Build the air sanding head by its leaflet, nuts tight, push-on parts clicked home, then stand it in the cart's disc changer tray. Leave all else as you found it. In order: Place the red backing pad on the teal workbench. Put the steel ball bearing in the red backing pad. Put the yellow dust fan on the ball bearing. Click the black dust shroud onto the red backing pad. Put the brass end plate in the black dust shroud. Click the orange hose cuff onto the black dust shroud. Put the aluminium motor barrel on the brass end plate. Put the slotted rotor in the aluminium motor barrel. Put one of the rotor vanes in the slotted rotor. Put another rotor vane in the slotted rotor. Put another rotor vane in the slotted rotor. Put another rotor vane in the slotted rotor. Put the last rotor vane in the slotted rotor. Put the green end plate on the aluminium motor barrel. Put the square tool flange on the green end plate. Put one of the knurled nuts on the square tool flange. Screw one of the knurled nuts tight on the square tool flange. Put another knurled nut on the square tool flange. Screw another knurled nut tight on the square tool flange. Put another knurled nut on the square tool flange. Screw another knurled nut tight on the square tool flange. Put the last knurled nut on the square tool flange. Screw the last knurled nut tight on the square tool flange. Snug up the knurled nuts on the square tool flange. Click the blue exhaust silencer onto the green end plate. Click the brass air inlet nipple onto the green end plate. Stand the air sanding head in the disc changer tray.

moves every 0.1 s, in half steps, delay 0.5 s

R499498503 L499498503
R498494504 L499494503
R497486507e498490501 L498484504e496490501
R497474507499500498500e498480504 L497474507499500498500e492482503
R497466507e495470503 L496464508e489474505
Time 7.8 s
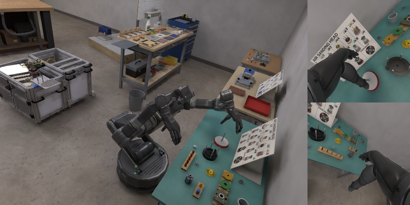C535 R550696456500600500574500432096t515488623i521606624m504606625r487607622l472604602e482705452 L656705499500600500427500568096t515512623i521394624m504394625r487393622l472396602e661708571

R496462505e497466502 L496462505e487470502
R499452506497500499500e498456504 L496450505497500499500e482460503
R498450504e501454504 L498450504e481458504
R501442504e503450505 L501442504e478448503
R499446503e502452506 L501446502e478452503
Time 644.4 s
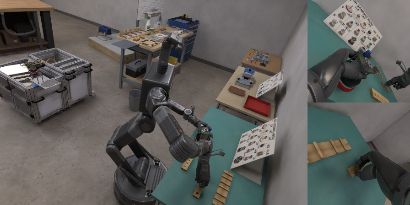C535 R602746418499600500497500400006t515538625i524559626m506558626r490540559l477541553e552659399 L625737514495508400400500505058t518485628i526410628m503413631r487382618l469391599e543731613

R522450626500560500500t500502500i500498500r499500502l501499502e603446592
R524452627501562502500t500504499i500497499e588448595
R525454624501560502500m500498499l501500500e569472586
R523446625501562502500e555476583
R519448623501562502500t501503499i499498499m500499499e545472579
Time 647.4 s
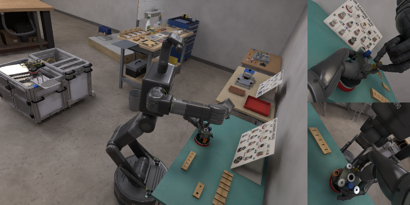C535 R619720513500600500400500506006t514537624i524558626m506556625r491541563l478539558e602650456 L625737514495508400400500505058t518485628i526410628m503413631r487382618l469391599e543731613

R502502499507500510500
R502502499506500508500
R500502500
R499500498500500500500
hold
R499498498
hold
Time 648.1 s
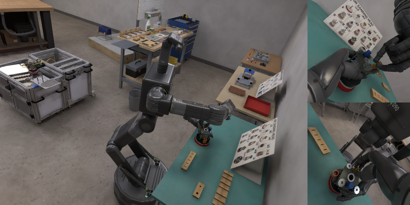C535 R619720513496600502400496506006t514537624i524558626m506556625r491541563l478539558e602652457 L625737514495508400400500505058t518485628i526410628m503413631r487382618l469391599e543731613

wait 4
R500500500
R500502500
R499504498
R499506498
hold
hold
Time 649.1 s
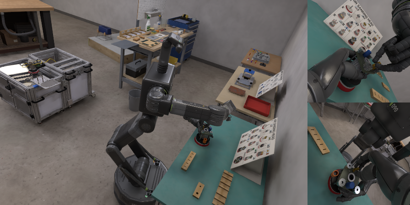C535 R619721513495600503400494506006t514537624i524558626m506556625r491541563l478539558e602653457 L625737514495508400400500505058t518485628i526410628m503413631r487382618l469391599e543731613

hold
hold
hold
hold
R500504500
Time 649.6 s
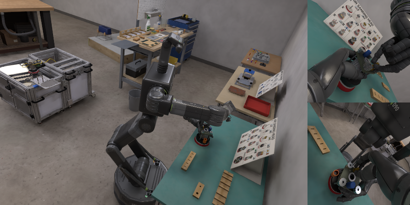C535 R619722513495600503400494506006t514537624i524558626m506556625r491541564l478539558e602654457 L625737514495508400400500505058t518485628i526410628m503413631r487382618l469391599e543731613

R500508500
R499510498
R499512498
Rt501504499i499497499r499500499l501500499
Rt501505499i499496499m500498499l501501498
R502508499t501507498r499500497
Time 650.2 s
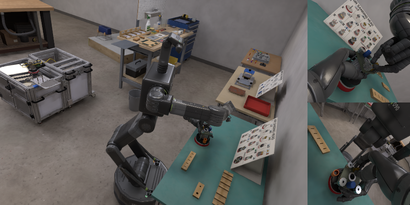C535 R620723513495600503400494506005t514537624i524558626m506556625r491541564l478539558e602654457 L625737514495508400400500505058t518485628i526410628m503413631r487382618l469391599e543731613

Rl501501498
Rr500501497l501501498
R501502497l501500498
R501496497
R501490497t501505498l501500499
R501484497t501505499
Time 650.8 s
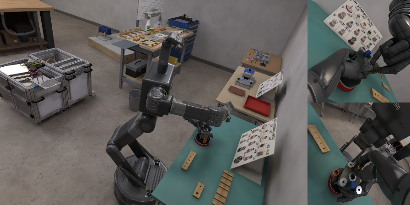C535 R619723513494600503400494506005t515538624i524558626m506556625r490541562l478540556e602655458 L625737514495508400400500505058t518485628i526410628m503413631r487382618l469391599e543731613

R501484497t501504499l501500500
Rm500498499r500500501
Rt501503499i499496498l501500501
Ri499496499r500500502
Rt500501500m500499500l501499502
Rt500502499m500499499r499500502
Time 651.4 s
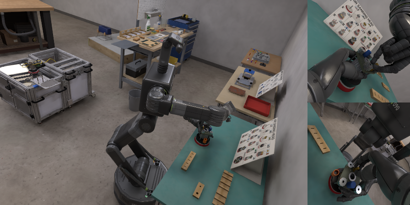C535 R620722513495600503400494506005t515538624i525559626m506556625r490541559l477541554e602654457 L625737514495508400400500505058t518485628i526410628m503413631r487382618l469391599e543731613

hold
Rt500501500
Rr500500501
Rt501504499i499495498m500497499
Rt501503499m500498499r500500499l502501499
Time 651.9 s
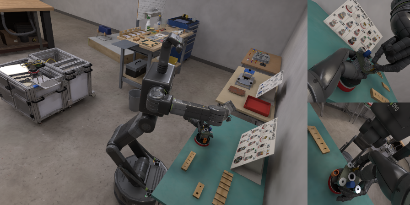C535 R620722513495600503400494506005t515538624i525559626m506557626r490541561l478540556e602654457 L625737514495508400400500505058t518485628i526410628m503413631r487382618l469391599e543731613

Rt501502499i499496498
Rt500499500i499499499m500501500r500500501l501500500
Rt500494500i499503499m500505500r500499503l501499502
Rt500491501i499505500m500508501r500499504l501499503
Rr500500504
Ri500503500m500504500r500500502l501500501
Rt500498500
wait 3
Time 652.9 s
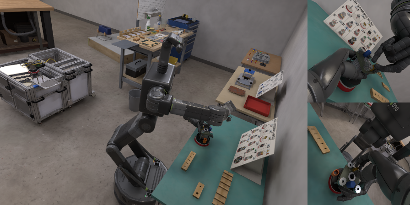C535 R620721513495600503400494506012t515534624i524561625m506561625r490540564l478539558e602653457 L625737514495508400400500505058t518485628i526410628m503413631r487382618l469391599e543731613

R499478498
R498456497500496500500
R498448487497478499500
R495458475494456499500
R493476466492438498500
R493492461491428497500
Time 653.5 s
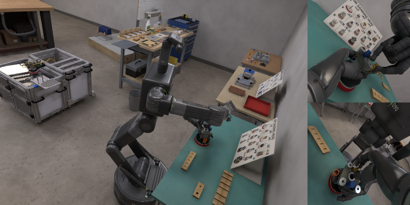C535 R620721513495600503400494506020t515529624i524564625m506565625r490540566l478539559e602653457 L625737514495508400400500505058t518485628i526410628m503413631r487382618l469391599e543731613

R492500457489424495500e498472511
R491502455490422492500e494450509
R491502452492422491500e491446501 L499490498
R491500452493422490500e488454486 L499480498
R490502454494422492500e487464477 L499460498
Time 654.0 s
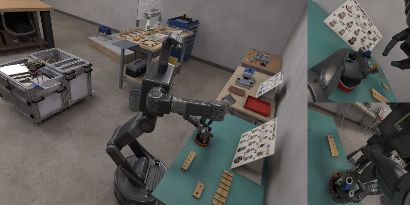C535 R619712507496600497404495472020t515529624i524564625m506565625r490540566l478539559e602647459 L625737514495508400400500505058t518485628i526410628m503413631r487382618l469391599e543731613

R488502455496422491500 L499444498e505498504
R487500453498422490500 L499440498
R487500453499424488500 L500446500
R489500452499422488500 L500464500
R490500451502424489500e459486416
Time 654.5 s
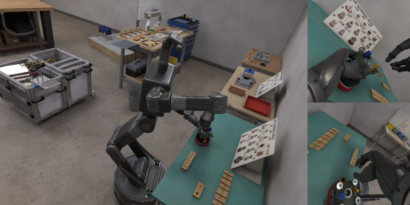C535 R618713495508599491446497416020t515529624i524564625m506565625r490540566l478539559e600636459 L625736514495509401400500505058t514485628i526410628m501413630r487382618l469391599e544731614

R493502451503424491500
R495502450506422491500
R495500450508422490500e403504375
R493500451509424492500e379516367 L497494499
R493502451507426493500e360520378
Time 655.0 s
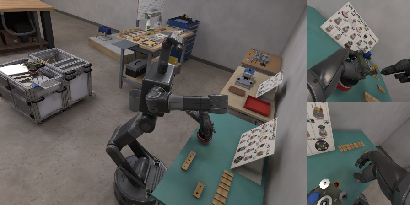C535 R616713484521598501516497401020t515529624i524564625m506565625r490540566l478539559e594628446 L625725514495509401400500505058t512485628i527410628m501412630r487382618l469391599e543731612

R494502453508426494500e343530392
R496502459509432496500e353542417
R499502464508442497500e382538446
R502504467509448499500e408538466
R502502472507456500500e431534477
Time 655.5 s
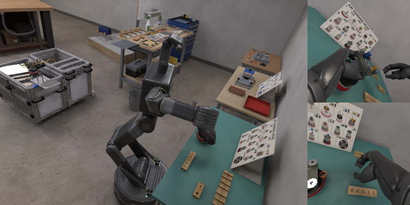C535 R615714472520595523577499436020t515529624i524564625m506565625r490540566l478539559e572628416 L625725514495509401400500505058t511484627i527410628m501412630r487382618l469391599e543731612

R501500477506464498500e454524486
R502502482504468499500e475516493
R502504482504468499500e489508498
R502506482503468501500e493514497
R500508483503472501500e495520496 Ll500498498
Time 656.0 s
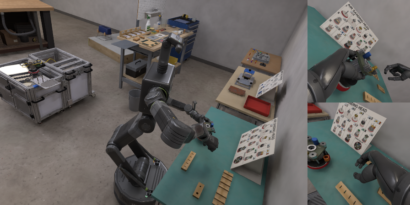C535 R613715462505593538599501487020t515529624i524564625m506565625r490540566l478539559e539636397 L625725514495509401400500505058t511484627i527410628m502413630r487382618l469391599e543731612

R498508490503480501500e498522497 Ll500495496
R498504497502490499500
hold
Ll500501501
Ll500503502
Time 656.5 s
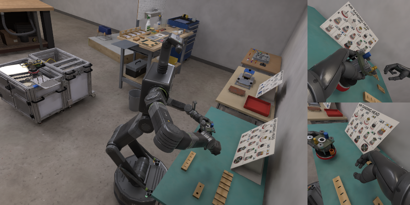C535 R613717457493591541599500516020t515529624i524564625m506565625r490540566l478539559e532641395 L625725514495509401400500505058t511484627i527410628m502413630r487382618l469391599e542732612

hold
R499498503
R499498506 L501494504
hold
R501498504
